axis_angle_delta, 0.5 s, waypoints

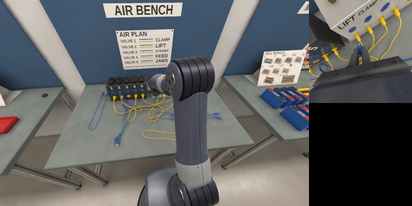R 627 57 115, 49 -14 -86, -28 -96 0, 13. Base. Camera 21 145 657, 69 -8 -72, -11 -99 0

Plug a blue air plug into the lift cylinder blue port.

position: 3.3 -1.1 -0.6; rotation: 0.00 0.01 1.00 14.4; gripper: 0.0
